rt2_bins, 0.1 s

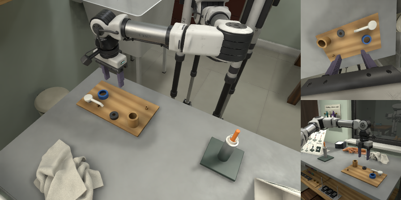R 665 -147 145, 0 1 -100, 1 -100 -1, 60. Base. Camera 1050 299 678, -54 -39 -75, -59 80 1

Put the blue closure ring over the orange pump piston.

0 130 112 118 128 128 128 115 128 128 128
